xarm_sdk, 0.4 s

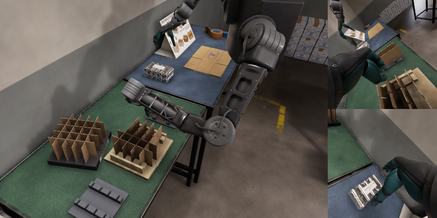R 374 -390 1047, 0 0 -100, 100 0 0, 96, tips 15 -12 123, 21 106 124, 4 106 125, -13 107 122. L 419 169 961, 0 -4 -100, 41 91 -4, 14, tips 15 -33 124, 23 -61 125, 6 -61 125, -10 -41 66. Camera 353 1003 1678, 0 -77 -64, -100 -3 3
right.set_servo_cartesian([374.0, -389.8, 1047.4, -180.0, 0.1, 90.0])
right.set_gripper_position(850)
right.move_thumb(14.9, -11.9, 123.1)
right.move_index(21.1, 105.6, 124.2)
right.move_middle(3.9, 106.2, 125.3)
right.move_ring(-12.6, 106.7, 121.6)
left.set_servo_cartesian([419.1, 169.5, 961.0, -177.9, 0.7, 155.9])
left.set_gripper_position(121)
left.move_thumb(14.7, -32.5, 123.8)
left.move_index(23.3, -61.4, 125.0)
left.move_middle(6.3, -61.0, 125.0)
left.move_ring(-9.8, -40.5, 65.9)

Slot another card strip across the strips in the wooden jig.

right.set_servo_cartesian([374.3, -389.8, 1047.5, -180.0, 0.0, 90.1])
left.set_servo_cartesian([375.6, 74.7, 960.3, -179.0, 0.2, 155.4])
left.set_gripper_position(124)
left.move_thumb(14.6, -31.8, 123.9)
left.move_index(24.0, -61.7, 125.2)
left.move_middle(6.3, -61.1, 125.0)
left.move_ring(-9.8, -40.5, 66.0)
